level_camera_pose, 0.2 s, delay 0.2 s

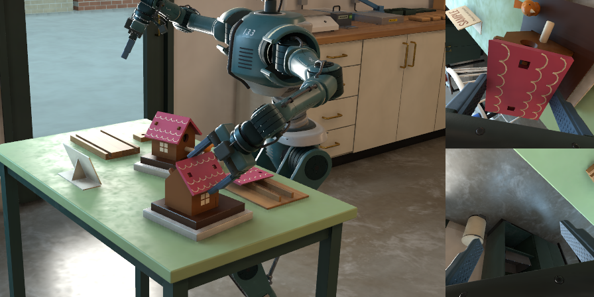R -326 437 2381, -42 91 -1, 2 0 -100, 110. L -29 544 1470, -67 69 29, 51 70 -49, 86. Base. Camera 678, 1 31 95, 100 -3 0
R419609845458591499502500400110 L493636618433569529551570451086 B500500500

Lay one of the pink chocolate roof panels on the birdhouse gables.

L491637619433569529551570451078
